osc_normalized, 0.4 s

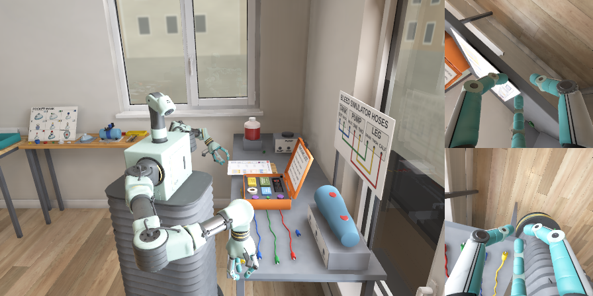R 445 -304 83, 0 0 -100, -100 -1 0, 21, tips 0 -18 147, 16 9 147, -16 10 147. L 81 730 22, 68 -19 -71, -68 19 -71, 44, tips 0 30 147, 26 -15 147, -26 -15 147. Base. Camera 633 -1063 828, -28 89 -35, 96 29 -3

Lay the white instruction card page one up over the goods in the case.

[0.000, 0.000, 0.000, 0.000, 0.000, 0.000, 0.71, 0.000, 0.000, 0.000, 0.000, 0.000, 0.000, 0.000, 0.000, 0.000, 0.207, -0.069, 0.007, 0.000, 0.000, 0.000, 0.37, 0.000, 0.000, 0.000, 0.000, 0.000, 0.000, 0.000, 0.000, 0.000, 0.000, 0.000, 0.000]
